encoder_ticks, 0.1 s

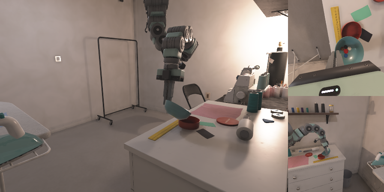R joints -42 4 -28 31 -68 -36 4, 429 300 108, 20 2 -98, -12 99 -1, 5. Torso joints 530. Base. Camera 1018 693 296, -73 -65 -22, -66 75 -2
1570,2094,1728,2398,1270,1644,2093,5,530,0,0,2048

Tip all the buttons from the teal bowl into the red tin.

1471,2083,1727,2399,1189,1681,2162,0,529,0,0,2048
